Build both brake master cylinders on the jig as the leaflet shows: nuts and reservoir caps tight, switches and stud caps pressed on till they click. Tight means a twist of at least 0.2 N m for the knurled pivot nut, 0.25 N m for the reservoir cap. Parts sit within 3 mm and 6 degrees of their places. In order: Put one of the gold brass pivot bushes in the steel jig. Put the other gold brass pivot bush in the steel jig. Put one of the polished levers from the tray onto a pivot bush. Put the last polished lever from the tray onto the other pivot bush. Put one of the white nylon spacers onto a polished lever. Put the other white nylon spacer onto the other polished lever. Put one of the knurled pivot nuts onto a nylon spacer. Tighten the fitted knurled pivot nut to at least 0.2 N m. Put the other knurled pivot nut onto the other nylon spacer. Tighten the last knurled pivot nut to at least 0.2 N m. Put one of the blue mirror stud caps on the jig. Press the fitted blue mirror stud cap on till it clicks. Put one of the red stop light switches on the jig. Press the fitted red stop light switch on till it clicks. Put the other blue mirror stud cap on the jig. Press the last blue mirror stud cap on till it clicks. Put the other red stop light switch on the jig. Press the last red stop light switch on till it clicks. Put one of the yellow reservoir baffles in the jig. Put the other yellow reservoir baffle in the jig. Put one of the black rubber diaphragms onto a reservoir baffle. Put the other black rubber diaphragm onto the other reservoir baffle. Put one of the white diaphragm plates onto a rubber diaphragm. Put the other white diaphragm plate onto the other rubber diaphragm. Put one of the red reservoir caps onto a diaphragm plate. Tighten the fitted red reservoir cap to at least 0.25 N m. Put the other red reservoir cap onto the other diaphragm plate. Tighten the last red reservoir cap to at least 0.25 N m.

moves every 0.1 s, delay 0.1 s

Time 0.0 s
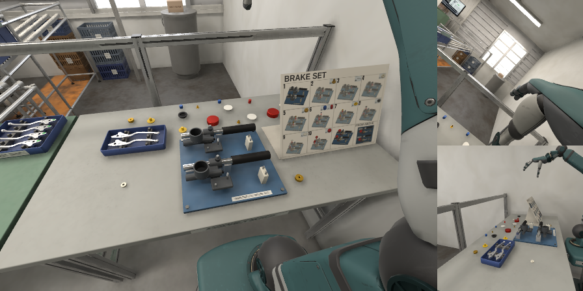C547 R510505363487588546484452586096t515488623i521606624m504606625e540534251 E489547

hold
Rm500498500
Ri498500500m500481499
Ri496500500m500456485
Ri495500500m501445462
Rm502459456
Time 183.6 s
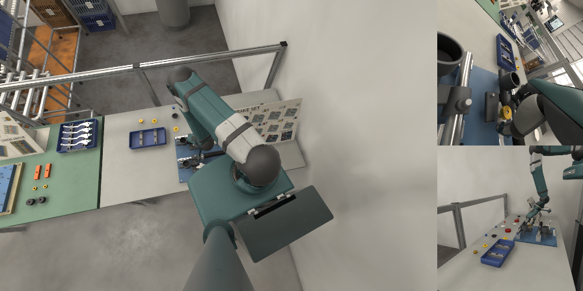C568 R466745354513597521416500554023t515520625i515574625m506543574e472608347 E475568

hold
Rt500505500i500496500
Rt500505500i500496500
R500500500t500504500i500496500
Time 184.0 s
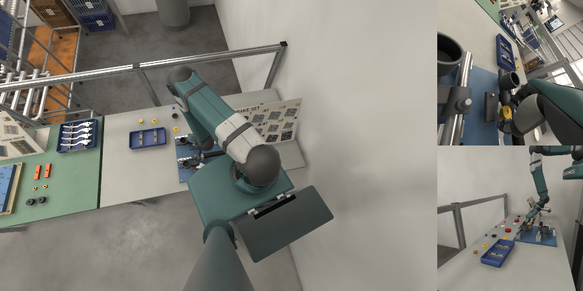C568 R466745354513597520416500554016t516526625i515570625m506543574e472608347 E475568

Rt500505500i500496500
Rt500505500i500496500
Rt500499500i500496500
R500500500499501500500t500502499i500499500
R500500501497505502500t501516495i502486496m500500498
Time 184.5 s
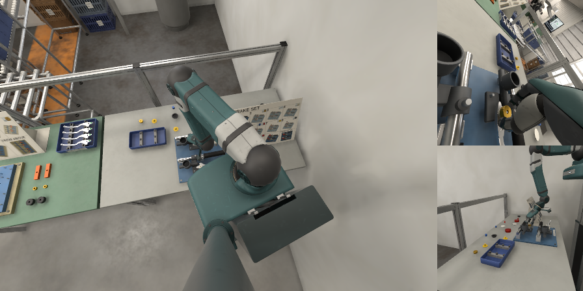C568 R466745354513597520416500554012t515528625i515566626m506543574e472608347 E475568

R501500501494510504500t503531488i504472489m500500497
R501499501493512506500t506540481i507463481m500500497
R500499501493513506500m500500497
R500500500493513506500m500500497
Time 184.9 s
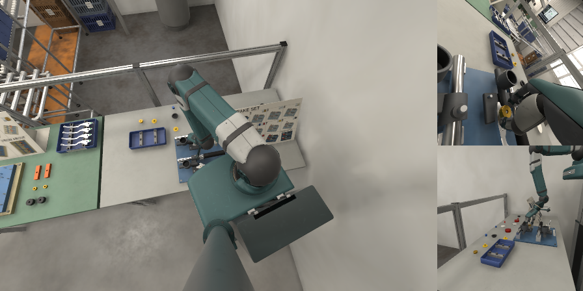C568 R466745353508599509426500567007t512532624i517563625m506543571e473607348 E475568

R501499501493514506500t510538481m500500497
R502499501494514507500m500500497
R503500501494514507500
R503500501495514507500t514538481m500500497
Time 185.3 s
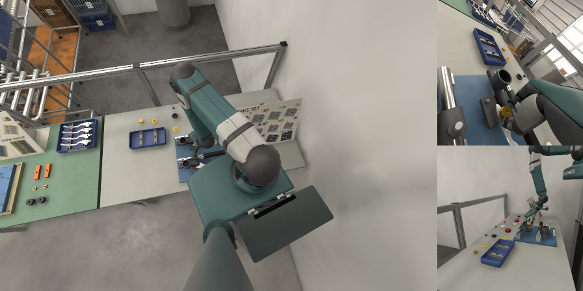C568 R466745354500600500439500579006t509532623i516563625m506544568e474607349 E475568

R503499501495514507500
R503500501495513508500m500500497
R502500501496513508500
R502500501496513508500
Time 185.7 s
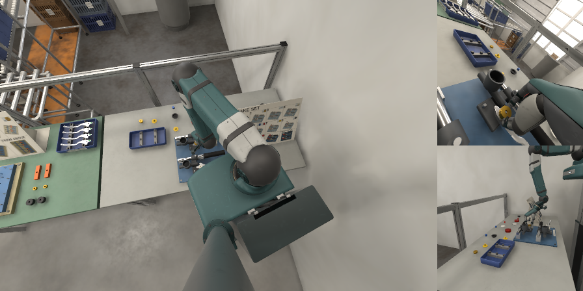C568 R466745354489599494455500589006t510532623i516563625m507544564e476608350 E475568

R502500501497512508500t515538481m500501499
R501500500498508505500
hold
hold
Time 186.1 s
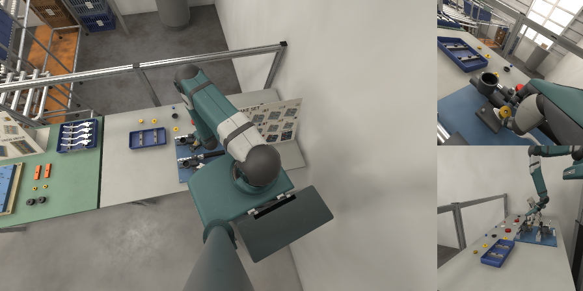C568 R466745354479597492468501595006t510532623i516563625m507544563e476610351 E475568

hold
Rt517538480i507466482
hold
hold
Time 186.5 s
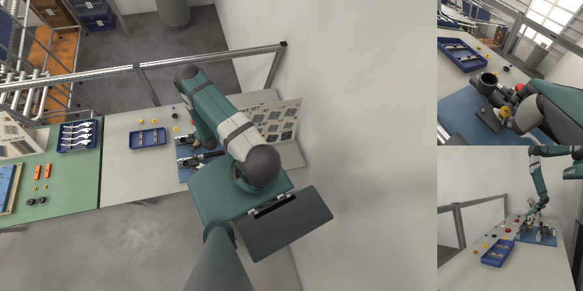C568 R466745354479597492468501595007t511532624i515563625m507545563e476610351 E475568

R501501501500505504500
R501501501499508506500
R500500501499506505500
Rt507536482i507465482
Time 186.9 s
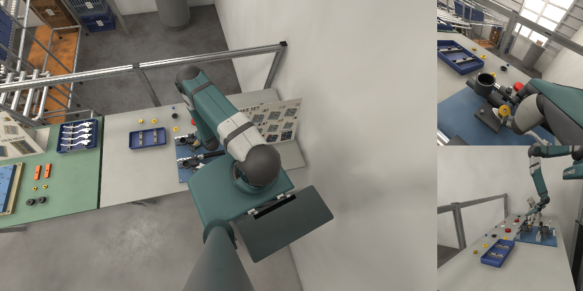C568 R466746353473596493475500597005t514534623i515562624m507545563e476611351 E475568

hold
R496500501500500500500
hold
Rt510516492i506469482
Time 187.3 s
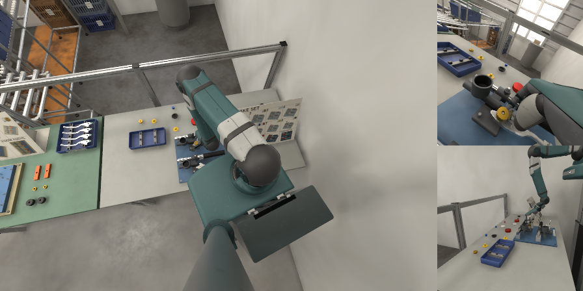C568 R466746354472596493476500597000t510556614i517555622m507545563e477611350 E475568

Rt509512494i506471484
Rt509513494
Rt509513493i506470483
R499500499500500500500t509515492i506469482
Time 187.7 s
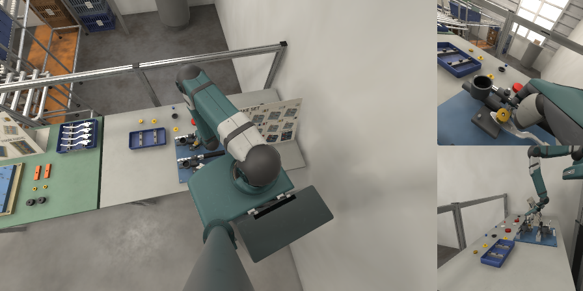C568 R466745355472596493476500597000t509556615i517555623m507545563e477611351 E475568

hold
Ri506470482
Rt510516491
hold
Rt509508496i504479488m500499501
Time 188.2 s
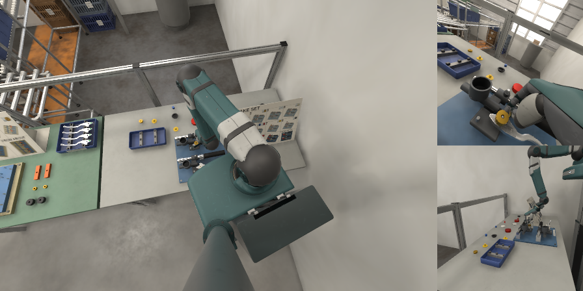C568 R466745356472596494477499597000t509556616i518552623m507546563e478611351 E475568

Rt506486505i500500498m500498504
Rt504468508i498518502m500498508
Rt504466508i498521503m500499505
Rt504466509i498518503m500500503
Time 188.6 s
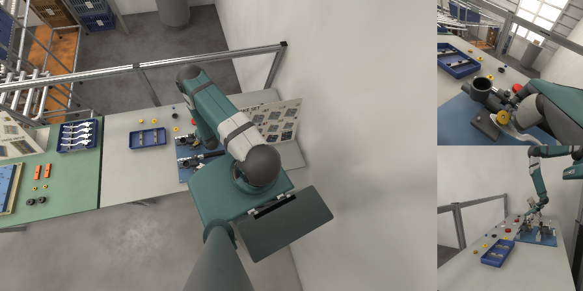C568 R465745356471596494477499597000t508550616i516566624m507543569e477611351 E475568

Rt506462508m500500502
Rt506458508m500500505
R503502491t508453507
Rt510449506
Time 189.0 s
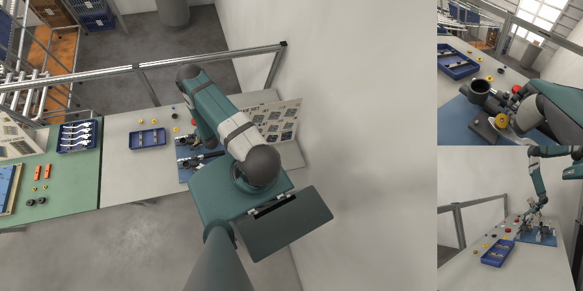C568 R465745357471596494476499597000t507544617i515574626m507543574e477610350 E475568

Rt512446505
Rt515444504
Rt518445503
R505505484499495495500t521444502
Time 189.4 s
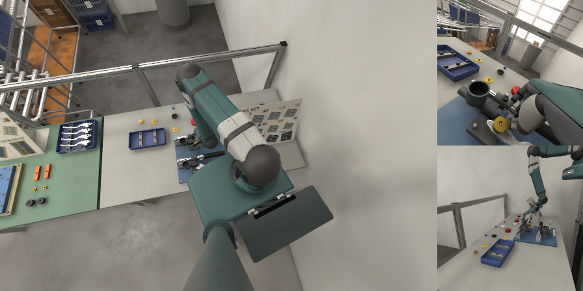C568 R464744357472596495475498597003t506541620i515574626m507544574e477610350 E475568

R505506481500490491500t520444501
R504506480501487489500t519443501
R505506481502486489500t518443501
R505506482502486489500t518443501
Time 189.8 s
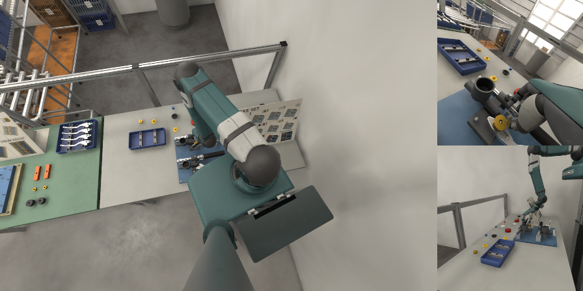C568 R464744356486599496456497590004t503540621i515574626m507544574e476607349 E475568

R506506483502486489500t519443500
R507506483503486490500t520445500
R507507484504486490500t521449499
R507507484504486491500t520451499
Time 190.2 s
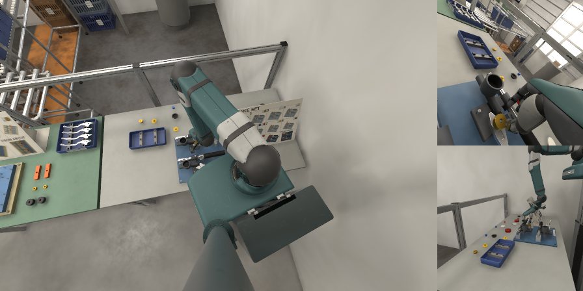C568 R464744356498600501440498580009t503534622i515574626m507544574e475605347 E475568

R508507485505486491500t520453499
R509506485505486491500t520456500
R509506485506486492500t519459500
R506505489507486493500t519474499
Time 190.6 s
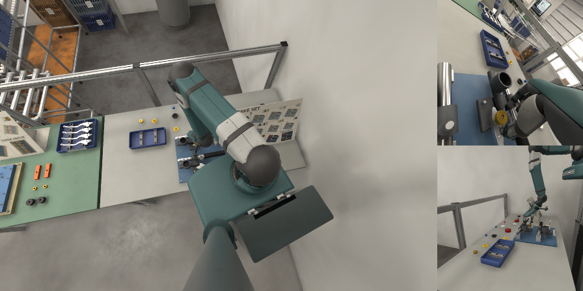C568 R466745354510599513422500563049t521495624i515574626m507544574e472606348 E475568

R501501497508486494500t500514500
R499501501506491496500t494524501
Rt493521501
Rt496511500
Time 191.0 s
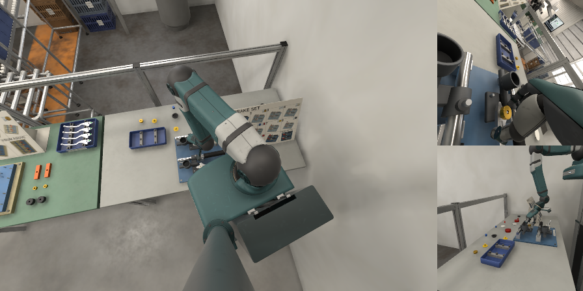C568 R466745354513597520416500554029t517515625i515574626m507544574e472608347 E475568

R500499499500500500500t499499500i500496500
Rt500502500i500494500
Rt500504500i500494500
Ri500494500
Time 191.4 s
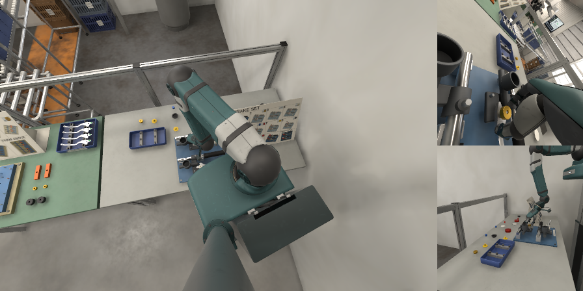C568 R466745353513597520416500554023t515519625i515569626m507544574e472607347 E475568

Rt500506500i500494500
Rt500506500i500494500
Rt500506500i500499500
Rt500506499
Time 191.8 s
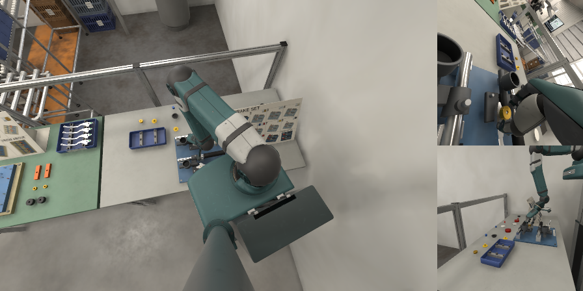C568 R466745354513597520416500554014t515525625i515565626m507544574e472607347 E475568

Rt500506499i500500499
Rt500506499
Rt501509498i502487497m500500499
Rt502519494i504476492m500500497
Rt503528489i506468487
R500500500497504502500t504532486i506466484m500500497
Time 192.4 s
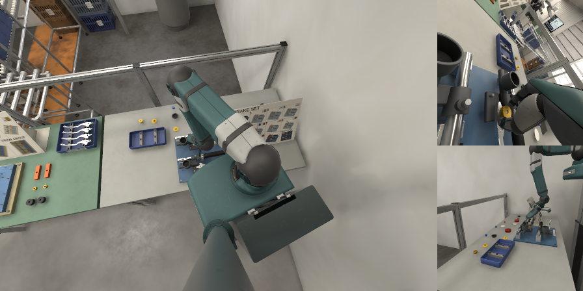C568 R466745354513597520416500554009t515530624i516563625m507544572e472608347 E475568

R501500500494509504500t504535483i507464481m500500497
R501500500493513505500t506538482i508462480m500500497
R501500500492514506500t507537482m500500497
R501500501493514506500m500500497
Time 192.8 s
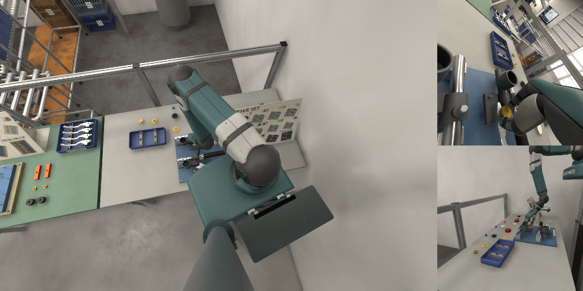C568 R465745354509599511424500565008t512531624i515562625m507544569e473607348 E475568

R502500501493514507500
R503500500493514507500t511538481i507464480m500500497
R503500500494515507500
R503500500494515508500t514537482m500500497
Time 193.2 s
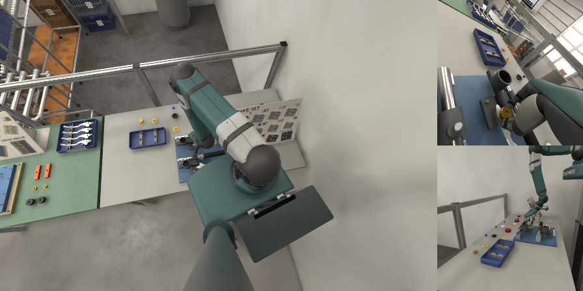C568 R465745354500600501438500579007t508531623i516562625m507544565e474607349 E475568

R503500500494514507500
R503500500496510505500
Rt518536482i506464480m500501499
hold
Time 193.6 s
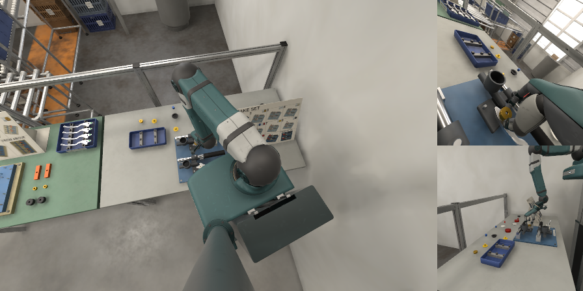C568 R466745354491599495452500588006t506532623i517562625m507544563e475608349 E475568

Rt520536482
hold
hold
Rt512535483i507463479
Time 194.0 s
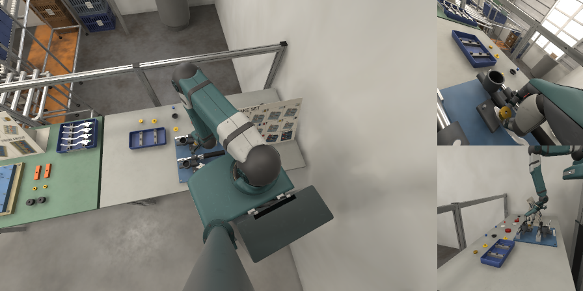C568 R466745354491599495452500588005t509533623i516561625m507545563e475608349 E475568

hold
hold
hold
R500499498500500500500t510511495i507468482 B500500500
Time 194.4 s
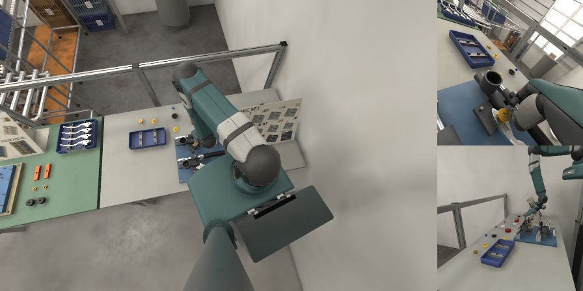C568 R466746354490599495453499588000t509555613i517554623m507545562e476608349 E475568

Rt509510496
Rt509512495
Rt510514493i507470481
R500499499500500500500t510515492
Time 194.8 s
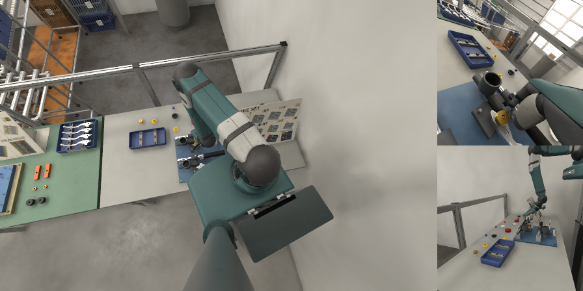C568 R465745356490599496453498588000t509554615i517551623m507545563e476608349 E475568

Ri506470481
Rt510516492
R502500496i506473483
Ri506472482
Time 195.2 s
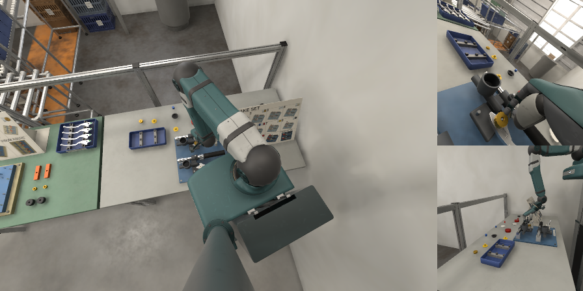C568 R465745357489599497453498588000t509555616i518547622m507545563e476607350 E475568

Rt509512494i505476485m500499501
Rt507496502i501493496m500500502
Rt504475507i498517502m499499506
Rt505466508i497527503
Rt504470507m500499504
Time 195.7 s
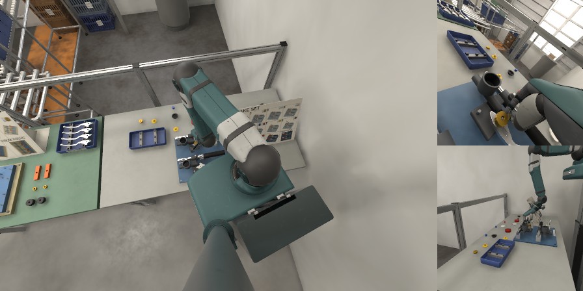C568 R464745357489599497453498588000t508546618i516560624m506544568e476607350 E475568

Rt505469506m500500502
Rt508466505m500500502
Rt509463505i500501500m500499505
R504502491t511460505m500499504
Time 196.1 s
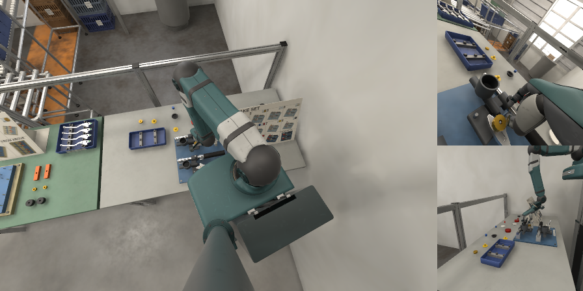C568 R464745358489599497453497588004t508540618i515574625m506544571e476607349 E475568

Rt513457505
Rt515454504
Rt519453502
R508504485498498497500t522452501
